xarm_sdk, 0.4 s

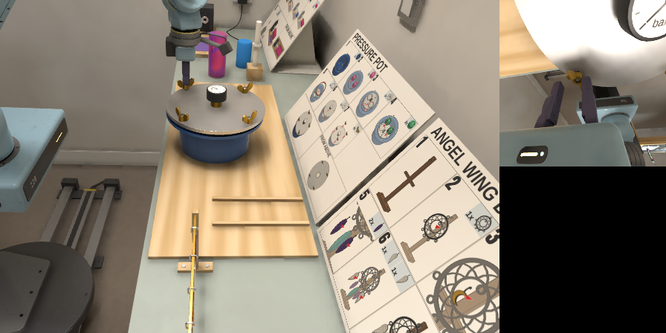R 514 119 150, 0 0 -100, 5 -100 0, 30. Base. Camera 565 -737 549, 11 79 -60, 99 -8 8
arm.set_servo_cartesian([513.9, 119.3, 150.0, 179.8, 0.0, 2.6])
arm.set_gripper_position(350)
base.move(0.0, 0.0, 0.0)

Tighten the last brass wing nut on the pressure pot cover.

arm.set_servo_cartesian([514.2, 120.7, 138.2, 179.8, 0.0, 2.3])
base.move(0.0, 0.1, 0.0)
